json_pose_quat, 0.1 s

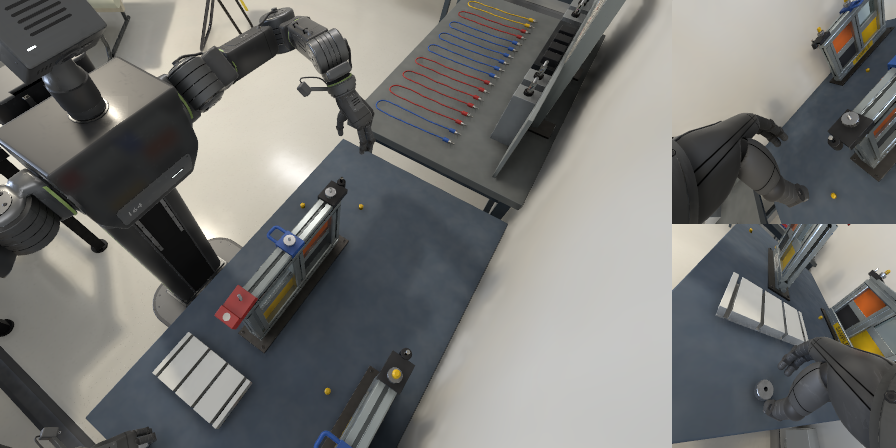R 351 -419 49, 0 -1 -100, 51 86 0, 42, tips 13 12 105, 20 67 106, 5 66 106, -8 34 55, -18 33 50. L 396 355 343, 0 0 -100, -98 18 0, 62, tips 13 -2 104, 20 -76 105, 5 -77 105, -8 -33 56, -18 -33 50. Base. Camera 684 -175 965, -27 44 -86, 83 55 2
{"right": {"position": [0.351, -0.419, 0.049], "rotation": [0.001, 0.264, 0.964, -0.002], "gripper": 0.042, "thumb": [0.013, 0.012, 0.105], "index": [0.020, 0.067, 0.106], "middle": [0.005, 0.066, 0.106], "ring": [-0.008, 0.034, 0.055], "little": [-0.018, 0.033, 0.050]}, "left": {"position": [0.396, 0.355, 0.343], "rotation": [0.000, 0.642, -0.767, 0.000], "gripper": 0.062, "thumb": [0.013, -0.002, 0.104], "index": [0.020, -0.076, 0.105], "middle": [0.005, -0.077, 0.105], "ring": [-0.008, -0.033, 0.056], "little": [-0.018, -0.033, 0.050]}, "base": [0.000, 0.000, 0.000]}

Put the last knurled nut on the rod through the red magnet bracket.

{"right": {"position": [0.350, -0.418, 0.049], "index": [0.020, 0.067, 0.105], "middle": [0.005, 0.067, 0.106], "ring": [-0.009, 0.034, 0.056]}}
